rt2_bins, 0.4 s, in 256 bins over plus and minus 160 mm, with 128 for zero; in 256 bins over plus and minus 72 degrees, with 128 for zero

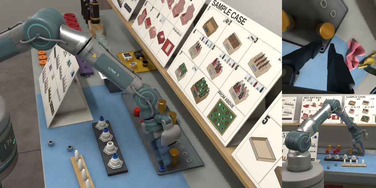R 787 -133 51, 34 -26 -90, 51 -76 41, 22. Base. Camera 713 -993 881, -2 84 -54, 100 4 2

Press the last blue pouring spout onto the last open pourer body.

0 127 129 115 127 128 128 194 128 128 128
